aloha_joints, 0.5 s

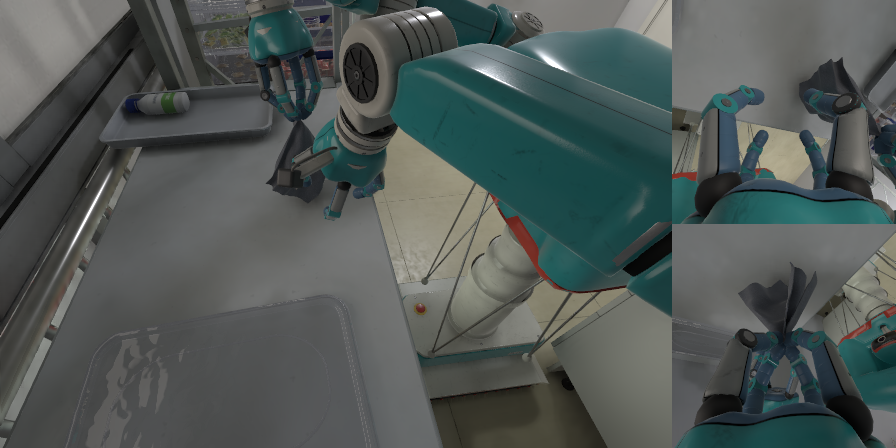R joints 113 21 -53 37 104 -110 -113, 533 -16 1080, -14 28 -95, -94 26 22, 3, tips 0 -9 121, 8 0 120, 0 7 120, -4 0 119. L joints 119 58 -87 99 -63 66 52, 494 89 1027, 21 -36 -91, 95 -15 28, 60, tips 0 37 124, 37 0 123, 0 -37 123, -37 0 123. Torso joints 312. Camera 523 410 1328, -6 -64 -77, -99 12 -2
[2.075, 1.017, -1.516, 1.720, -1.099, 1.145, 0.907, 0.48, 0.000, 0.037, 0.124, 0.037, 0.000, 0.123, 0.000, -0.037, 0.123, -0.037, 0.000, 0.123, 1.970, 0.365, -0.919, 0.654, 1.813, -1.921, -1.965, 0.02, 0.000, -0.009, 0.121, 0.008, 0.000, 0.120, 0.000, 0.007, 0.120, -0.004, 0.000, 0.119, 0.312]

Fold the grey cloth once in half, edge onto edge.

[1.969, 1.119, -1.441, 1.901, -1.153, 0.871, 0.862, 0.47, 0.000, 0.037, 0.124, 0.037, 0.000, 0.123, 0.000, -0.037, 0.123, -0.037, 0.000, 0.123, 1.936, 0.516, -0.958, 0.870, 1.910, -1.896, -1.821, 0.00, 0.000, 0.001, 0.115, -0.008, 0.000, 0.110, 0.000, -0.008, 0.110, 0.008, 0.000, 0.111, 0.312]
